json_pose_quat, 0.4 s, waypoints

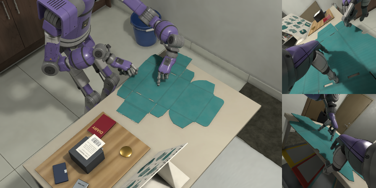R 376 -39 820, 30 9 -95, 90 30 31, 30, tips 16 16 107, 16 78 108, 6 44 75, -10 40 66. L 534 59 813, 1 -1 -100, -11 99 -1, 70, tips 16 12 123, 17 -101 125, 6 -44 66, -10 -41 59. Base. Camera 1220 -1008 2246, -39 49 -78, 80 60 -3
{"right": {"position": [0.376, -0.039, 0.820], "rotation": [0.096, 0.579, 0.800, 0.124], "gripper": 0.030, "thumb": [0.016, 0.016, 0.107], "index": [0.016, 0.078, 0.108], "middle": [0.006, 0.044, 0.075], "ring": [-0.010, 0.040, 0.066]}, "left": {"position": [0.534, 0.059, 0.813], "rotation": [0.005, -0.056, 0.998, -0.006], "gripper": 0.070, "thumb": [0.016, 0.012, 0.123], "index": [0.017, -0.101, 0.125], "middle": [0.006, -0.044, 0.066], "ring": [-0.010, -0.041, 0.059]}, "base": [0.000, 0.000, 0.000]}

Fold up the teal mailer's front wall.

{"right": {"position": [0.380, -0.034, 0.816], "rotation": [0.099, 0.579, 0.799, 0.132], "middle": [0.007, 0.044, 0.075], "ring": [-0.010, 0.041, 0.066]}, "left": {"position": [0.535, 0.062, 0.797], "rotation": [-0.001, -0.056, 0.998, -0.001], "gripper": 0.054, "thumb": [0.014, 0.006, 0.125], "index": [0.015, -0.099, 0.126], "middle": [0.006, -0.043, 0.068], "ring": [-0.010, -0.041, 0.060]}}
